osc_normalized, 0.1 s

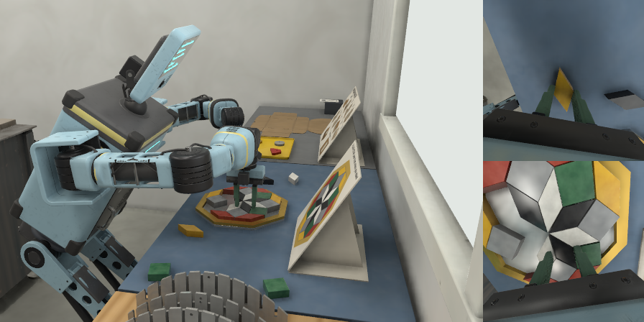R 484 -4 891, 0 0 -100, 100 -1 0, 41. L 374 319 878, 0 0 -100, 93 -37 0, 33. Base. Camera 704 -1259 1464, -17 93 -32, 98 19 1

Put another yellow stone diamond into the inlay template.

[0.002, -0.012, 0.053, 0.000, 0.000, 0.000, -0.23, 0.007, -0.011, 0.087, 0.000, 0.000, 0.000, 0.57, 0.000, 0.000, 0.000]
